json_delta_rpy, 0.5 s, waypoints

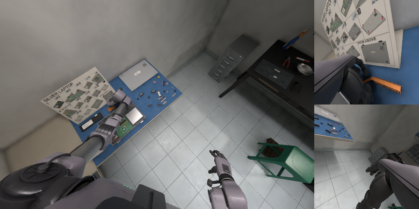R 230 -330 976, 0 0 -100, 100 0 0, 96, tips 15 -12 123, 26 105 124, 5 106 125, -16 106 122, -40 102 103. L 428 499 817, 0 1 -100, 34 -94 -1, 11, tips 16 -28 109, 22 -65 110, 5 -43 74, -11 -40 66, -27 -38 60. Base. Head 19 69. Camera 213 18 1709, 34 12 -93, 32 -95 0

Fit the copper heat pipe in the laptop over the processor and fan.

{"right": {"position": {"x": 0.0, "y": 0.3, "z": 0.0}}, "left": {"position": {"x": 0.0, "y": 0.4, "z": -1.1}, "rotation": {"roll": 0.1, "pitch": -0.1, "yaw": 0.0}, "grip": 0.03, "thumb": {"thumb_x": 0.0, "thumb_y": -5.2, "thumb_z": 0.0}, "index": {"index_x": -0.1, "index_y": 6.3, "index_z": 0.0}, "middle": {"middle_x": 0.0, "middle_y": 0.0, "middle_z": 0.1}, "ring": {"ring_x": 0.0, "ring_y": 0.0, "ring_z": 0.1}, "little": {"little_x": 0.0, "little_y": 0.0, "little_z": 0.1}}, "base": {"forward": 0.1, "left": 0.0, "turn_left": 0.0}}
